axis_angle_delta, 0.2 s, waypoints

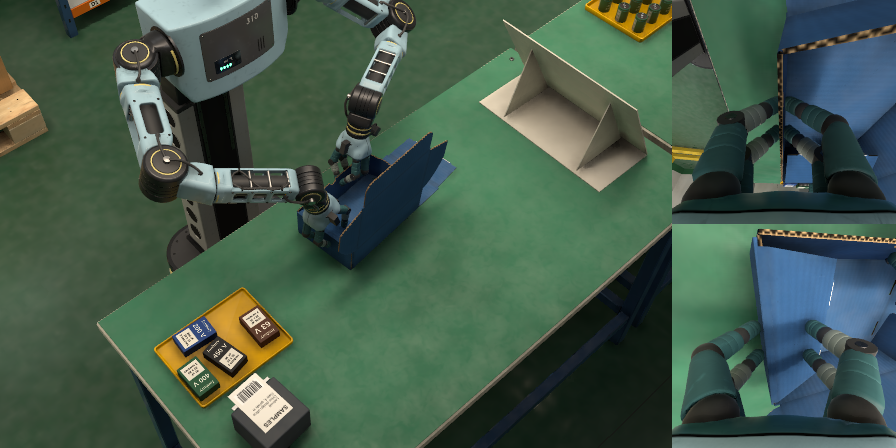R 471 -41 869, -3 27 -96, -12 95 27, 44, tips 19 -31 131, 19 30 131, -19 30 131, -19 -31 131. L 367 102 853, 4 -31 -95, 99 13 0, 0, tips 19 6 130, 19 -7 130, -19 -7 131, -19 5 131. Base. Camera 1423 -817 2500, -46 39 -80, 65 76 -1

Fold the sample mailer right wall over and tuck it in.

right position: -0.1 -0.1 -0.7; rotation: -0.99 -0.04 0.10 5.1; gripper: 4.6; thumb: 0.0 0.1 0.0; index: 0.0 0.2 0.0; middle: 0.0 0.1 0.0; ring: 0.0 0.1 0.0
left position: 0.0 0.0 -0.3; rotation: -0.10 0.19 -0.98 0.3; thumb: 0.0 -1.9 -1.1; index: -0.1 3.4 -2.5; middle: 0.0 3.6 -2.8; ring: 0.0 -3.8 -3.3
base: 0.0 0.0 0.0
